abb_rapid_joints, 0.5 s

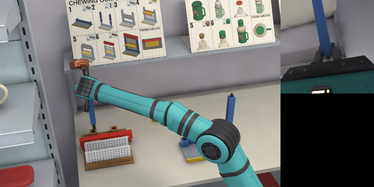R joints -69 29 62 -49 54 63, 545 898 269, 77 33 -54, -39 92 0, 26. Camera -787 334 1168, 81 20 -55, 21 -98 -4
MoveAbsJ [-69.3,29.0,61.7,-48.8,54.0,63.3], vmax, fine, tool0;
g_MoveTo 25.8;

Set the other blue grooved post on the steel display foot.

MoveAbsJ [-65.8,17.7,75.9,-48.7,49.4,63.1], vmax, fine, tool0;
g_MoveTo 0.0;
